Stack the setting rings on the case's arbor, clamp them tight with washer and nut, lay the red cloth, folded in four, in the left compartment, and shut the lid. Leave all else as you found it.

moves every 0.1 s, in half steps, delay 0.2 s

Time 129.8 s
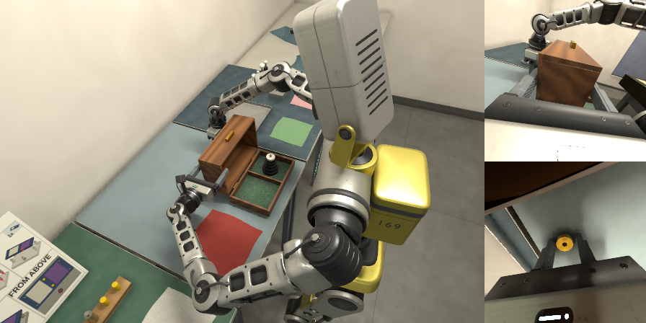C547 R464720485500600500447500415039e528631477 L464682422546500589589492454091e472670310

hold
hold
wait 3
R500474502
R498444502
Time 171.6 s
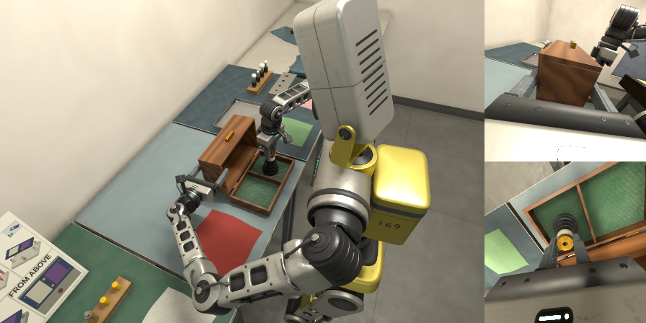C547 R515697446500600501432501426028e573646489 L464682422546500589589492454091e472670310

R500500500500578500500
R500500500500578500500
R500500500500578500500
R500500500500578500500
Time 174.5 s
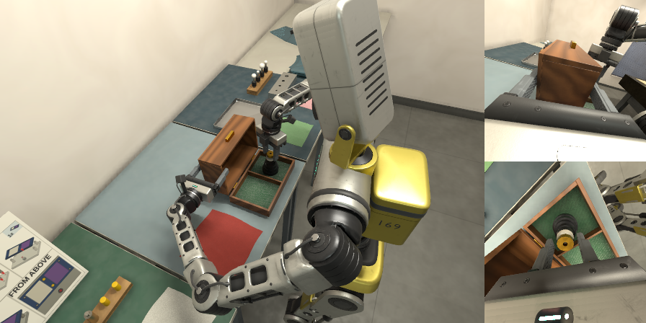C547 R515697446499600500572500431044e574645489 L464682422546500589589492454091e472670310

hold
hold
hold
hold
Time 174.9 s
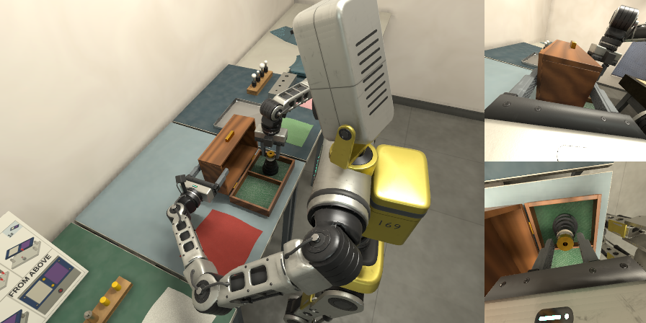C547 R516697446499600500594500466044e574645489 L464682422546500589589492454091e472670310

R500500500500500500495
hold
R500500500500500500495
hold
R500500500500500500495
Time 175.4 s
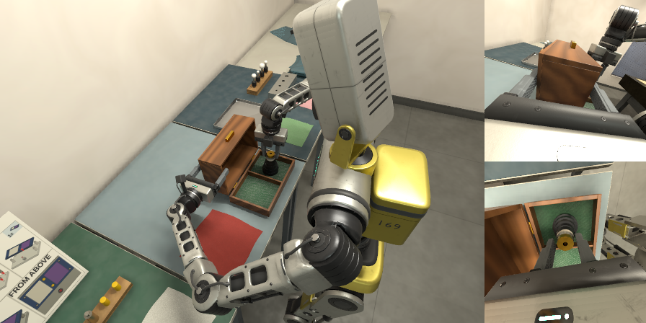C547 R516697446499600500594500466039e573645489 L464682422546500589589492454091e472670310

hold
R500500500500500500495
hold
R500500500500500500495
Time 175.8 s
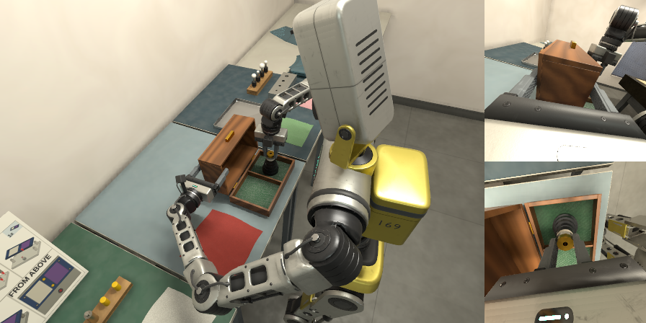C547 R516697446500600500594500466030e573645489 L464682422546500589589492454091e472670310

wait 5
R500500500500518500500
R500500500500550500500
R500500500500570500500
R500500500500576500500
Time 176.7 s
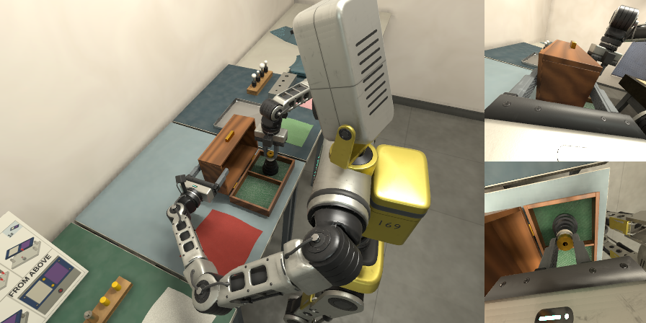C547 R516697446500600500590500456028e573645489 L464682422546500589589492454091e472670310

R500500500500578500500
R500500500500578500500
R500500500500578500500
R500500500500578500500
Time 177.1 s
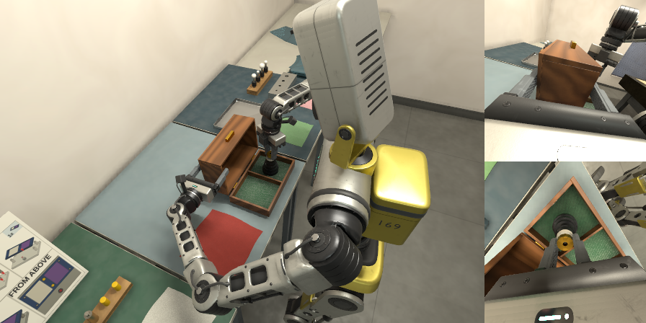C547 R515697446499600500557500418028e573646489 L464682422546500589589492454091e472670310

R500500500500578500500
R500500500500578500500
R500500500500578500500
R500500500500578500500
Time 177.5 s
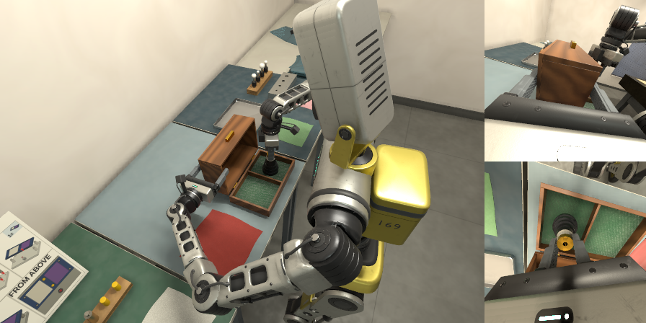C547 R515697446499600500493500400028e574647489 L464682422546500589589492454091e472670310

R500500500500578500500
R500500500500578500500
R500500500500578500500
R500500500500578500500
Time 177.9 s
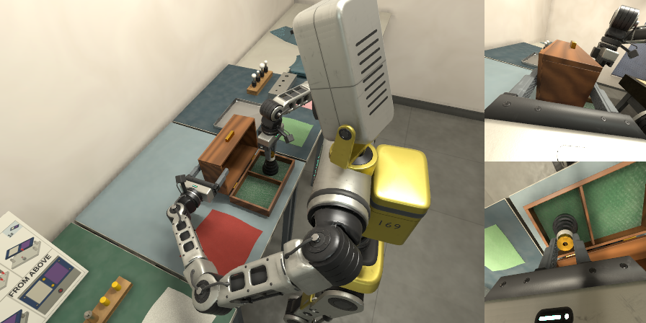C547 R515697446500600500438500422028e573648489 L464682422546500589589492454091e472670310

R500500500500578500500
R500500500500578500500
R500500500500578500500
R500500500500576500500
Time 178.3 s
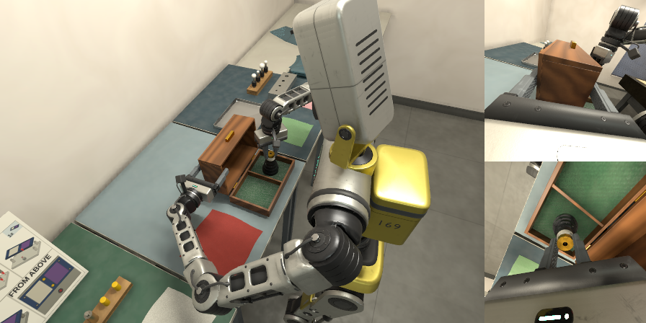C547 R515697446500600501404500471028e573649488 L464682422546500589589492454091e472670310

R500500500500576500500
R500500500500560500500
R500500500500530500500
hold
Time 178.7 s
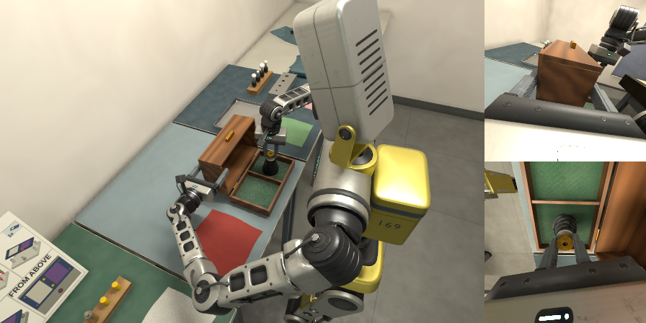C547 R515697446500600500404500527028e573651488 L464682422546500589589492454091e472670310

hold
R500500500500500500516
hold
hold
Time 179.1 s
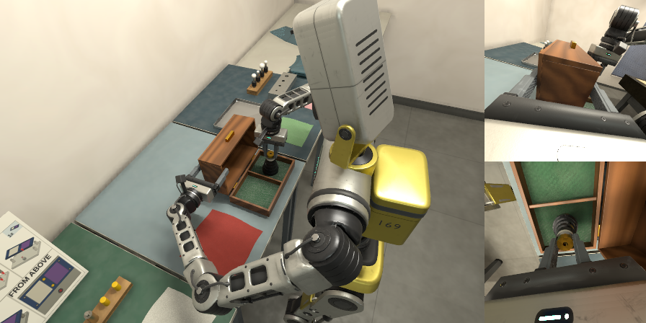C547 R515697446500600500406500535031e573651488 L464682422546500589589492454091e472670310

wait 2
R500500500500474500500
R500500500500426500500
R502500500500394500500
R502500500500384500500
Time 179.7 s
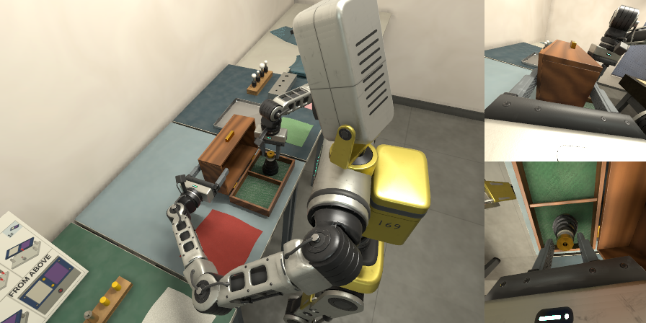C547 R515697446500600500404500527044e573651488 L464682422546500589589492454091e472670310

R500500500500382500500
R498500500500382500500
R500500500500382500500
R500500500500384502500
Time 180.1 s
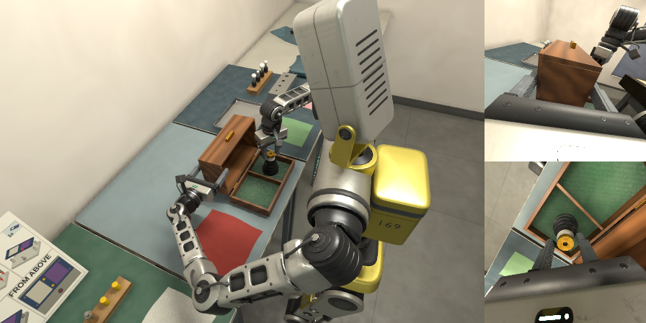C547 R515697446500600501416500445044e574649488 L464682422546500589589492454091e472670310

R500500500500384502500
R500500500500382500500
R500500500500382500500
R500500500500384500500
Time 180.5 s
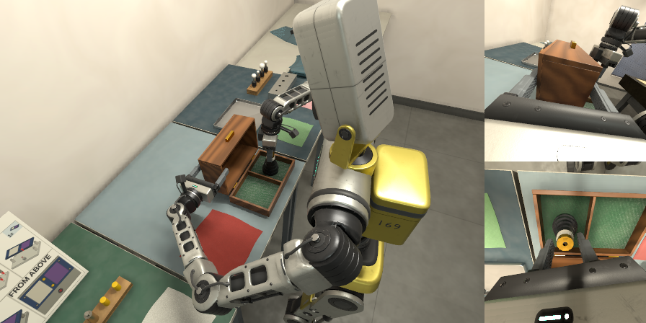C547 R515697446499600500491500400044e574648489 L464682422546500589589492454091e472670310

R502500500500384500500
R502500498500382500500
R500500498500410500500
R500500500500458500500
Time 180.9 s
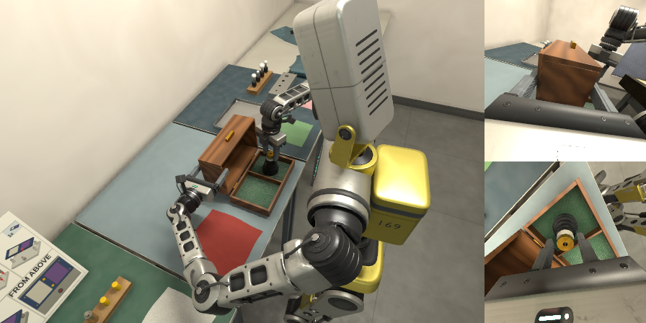C547 R515697446499600500564500423044e574647489 L464682422546500589589492454091e472670310

R500500502
hold
R500500500500500500500
hold
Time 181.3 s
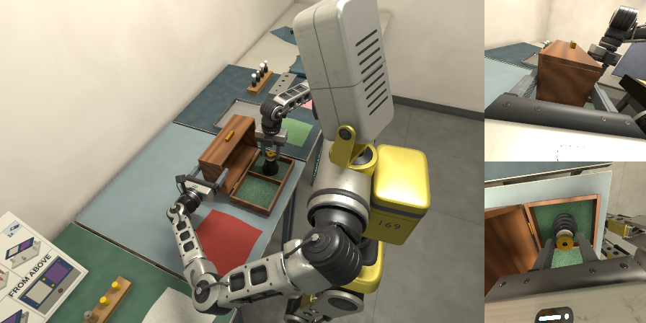C547 R516697446500600499594500466044e574646489 L464682422546500589589492454091e472670310

hold
R500500500500500500495
hold
R500500500500500500495
hold
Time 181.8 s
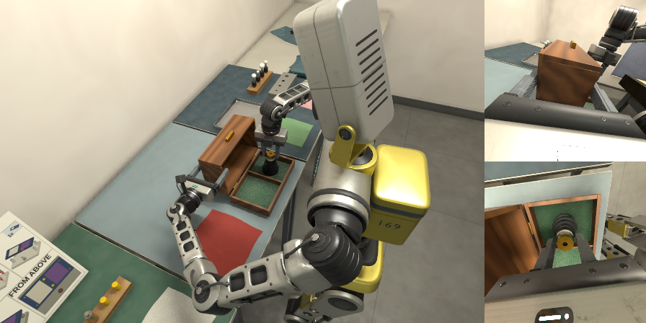C547 R516697446500600499594500466039e574646489 L464682422546500589589492454091e472670310

R500500500500500500495
hold
R500500500500500500495
hold
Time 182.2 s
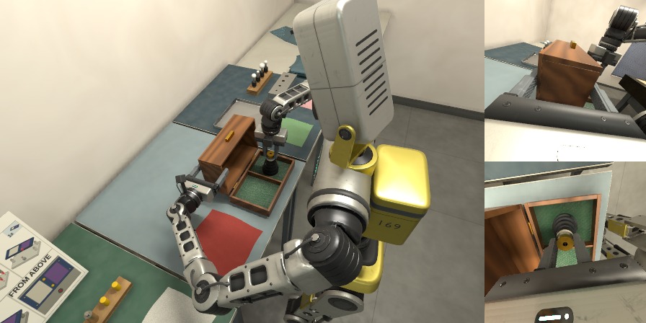C547 R516698446500600499594500466030e574646489 L464682422546500589589492454091e472670310

R500500500500500500495
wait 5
R500500500500518500500
R500500500500550500500
R500500500500572500500
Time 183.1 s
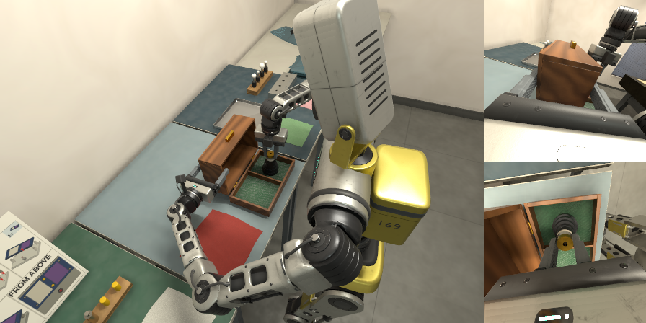C547 R516698446500600499593500464028e574646489 L464682422546500589589492454091e472670310

R500500500500578500500
R500500500500578500500
R500500500500578500500
R500500500500578500500
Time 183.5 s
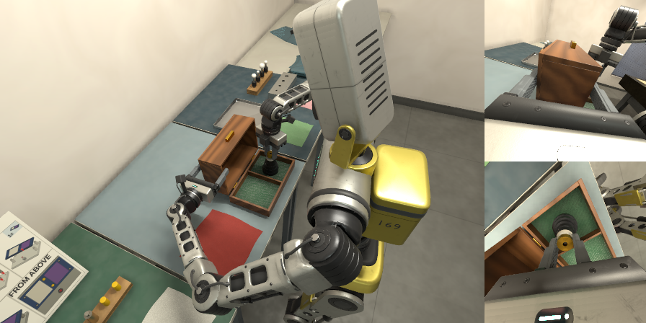C547 R515698446499600500562500421028e574647489 L464682422546500589589492454091e472670310

R500500500500576500500
R500500500500576500500
R500500500500578500500
R500500500500578500500
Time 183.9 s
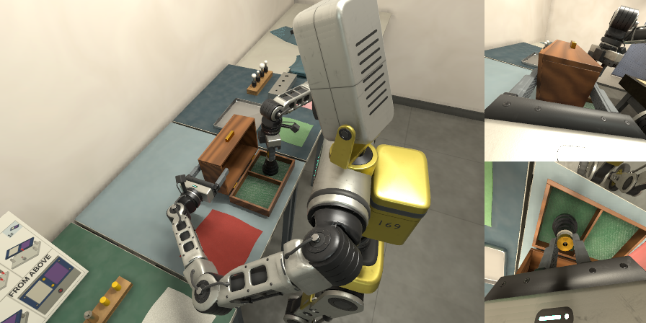C547 R515698446499600500508500400028e574648488 L464682422546500589589492454091e472670310

R500500500500578500500
R500500500500578500500
R500500500500578500500
R500500500500578500500
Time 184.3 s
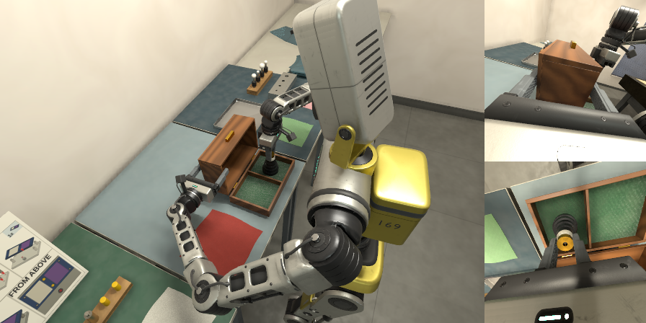C547 R515698446499600500450500413028e574650488 L464682422546500589589492454091e472670310

R500500500500578500500
R500500500500578500500
R500500500500578500500
R500500500500578500500
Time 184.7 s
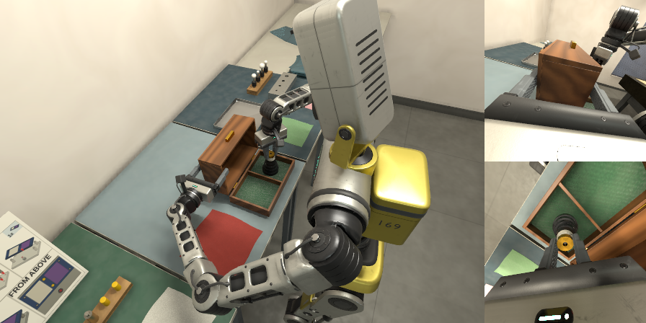C547 R515698446500600501410500457028e574651488 L464682422546500589589492454091e472670310

R500500500500578500500
R500500500500578500500
R500500500500560500500
R500500500500528500500
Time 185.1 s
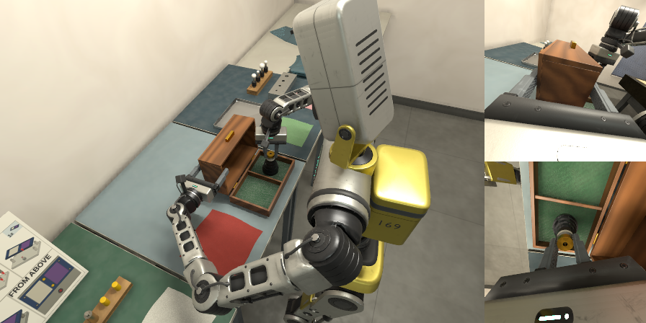C547 R515698446500600501400500508028e574653487 L464682422546500589589492454091e472670310

hold
hold
R500500500500500500516
hold
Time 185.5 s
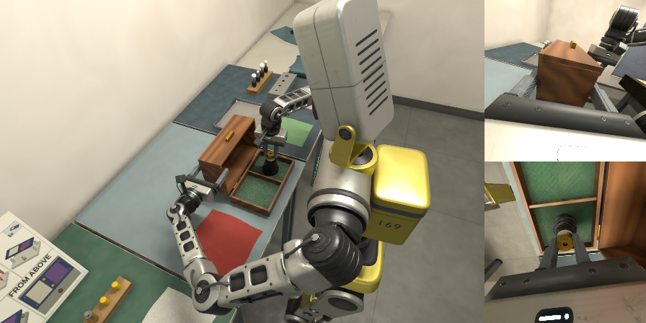C547 R515698446500600501406500535028e574654487 L464682422546500589589492454091e472670310

hold
hold
hold
R500500500500474500500
R500500500500426500500
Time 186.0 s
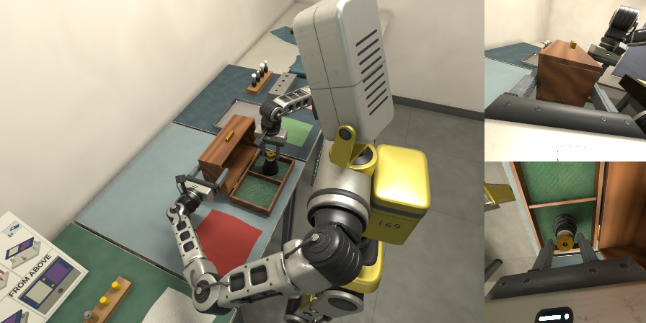C547 R515698446500600501406500535044e574654487 L464682422546500589589492454091e472670310

R502500500500394500500
R500500500500384500500
R500500500500382500500
R500500500500382500500
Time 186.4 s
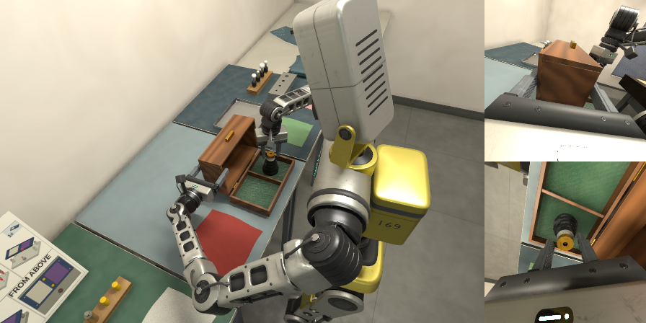C547 R515698446500600501403500476044e574652487 L464682422546500589589492454091e472670310

R500500500500382500500
R500500500500384502500
R500500500500384500500
R500500500500382500500
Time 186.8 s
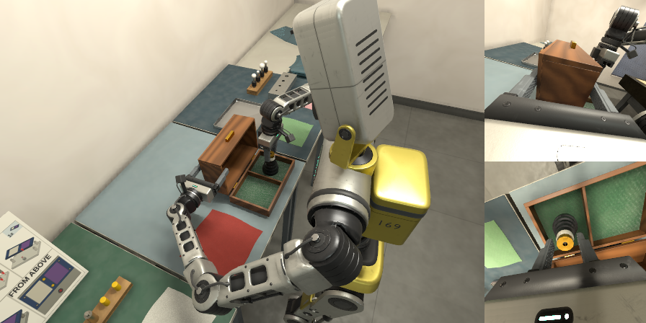C547 R515698446499600501458500409044e574650488 L464682422546500589589492454091e472670310

R500500500500382500500
R502500500500384500500
R500500500500384500500
R500500500500382500500
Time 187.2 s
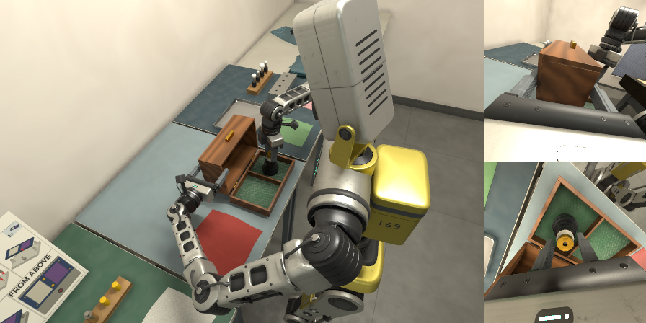C547 R515698446499600500545500411044e574649488 L464682422546500589589492454091e472670310

R500500500500410500500
R500500500500458500500
hold
hold
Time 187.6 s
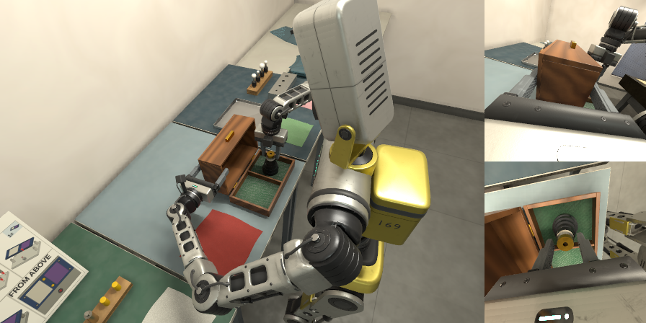C547 R516698446500600499593500464044e574648489 L464682422546500589589492454091e472670310

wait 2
R502500498500500500495
hold
R500500500500500500495
hold
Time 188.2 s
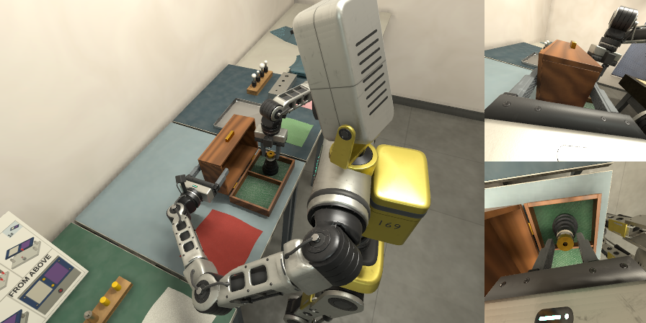C547 R516698446500600499594500465039e574648489 L464682422546500589589492454091e472670310

R500500500500500500495
hold
R500500500500500500495
hold
